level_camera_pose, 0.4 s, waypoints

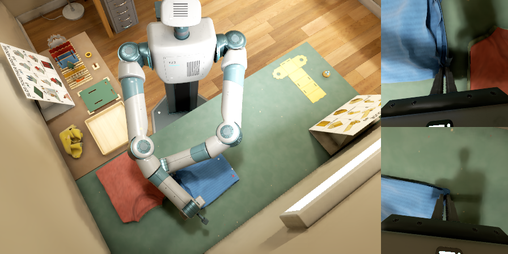R 34 1432 84, 9 99 7, -78 12 -62, 8. L -89 1430 264, 10 99 7, -79 12 -60, 7. Base. Camera 1452, 1 94 35, 100 -1 0
R508858271509599507422512438008 L478858316510599507421512440007 B500500500

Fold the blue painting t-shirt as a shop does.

R509857272509599507422511438009 L478857317509599507421511440005
